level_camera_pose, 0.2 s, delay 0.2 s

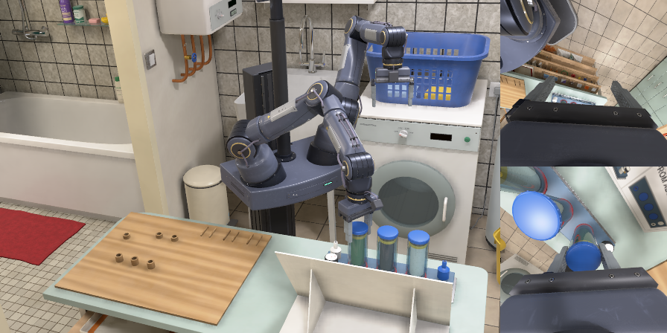R 238 978 1384, 0 100 0, -87 0 -50, 58. L 429 772 1853, -3 98 -20, 99 0 -12, 110. Base. Camera 1125, -4 47 88, 100 8 0
R559745596500600500413500450058 L607693713497598480599500488110 B500500500

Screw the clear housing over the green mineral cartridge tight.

R559745596500600500410500456071
